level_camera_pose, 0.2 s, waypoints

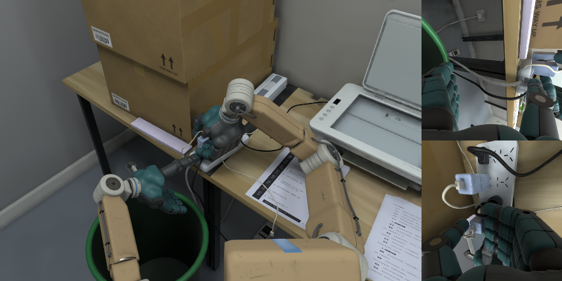R -9 812 817, -30 92 25, 61 38 -69, 35, tips 0 -66 180, 43 -5 175, 14 -5 175, -14 -5 175, -43 -5 175. L -100 923 765, 74 45 50, 38 -89 24, 156, tips 0 97 180, 43 -93 183, 14 -93 183, -14 -93 183, -43 -93 183. Camera 1632, -1 69 72, 100 1 0
R498703454470592525561538431035t500500500i500500500m500500500r500500500l500500500 L475731441574545550538411524156t500500500i500500500m500500500r500500500l500500500

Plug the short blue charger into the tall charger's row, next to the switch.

R498700454467591525560541432038t500501500i500505502m500505502r500505502l500504501 L475734441572549549540413527149t500475509
